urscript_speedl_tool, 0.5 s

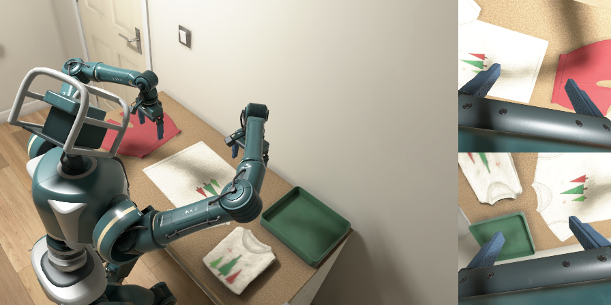R 131 796 817, 0 100 0, -69 0 72, 110. L -229 846 1032, 0 100 0, -69 0 72, 110. Base. Camera 1097, 6 67 74, 100 -9 0

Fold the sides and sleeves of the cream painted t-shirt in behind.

speedl(in_tool([0.000, 0.000, 0.000, 0.00, 0.00, 0.00]), a=5) # right
rq_move(0) # right
speedl(in_tool([0.000, 0.000, 0.000, 0.00, 0.00, 0.00]), a=5) # left
rq_move(0) # left
set_base([0.032, -0.037, 0.035])
